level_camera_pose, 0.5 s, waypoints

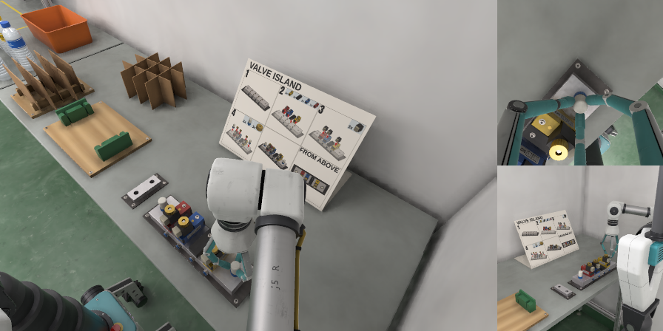R -16 620 247, -1 100 -1, -49 -1 -87, 17, tips 0 -15 199, 15 7 200, -12 7 199. Base. Camera 696, 2 75 66, 100 -2 0
R496655312499600499451499413017t500500500i500500500m500500500 B500500500

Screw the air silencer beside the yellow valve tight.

R496655311499600499448499414021t500497500i502501500m497501500
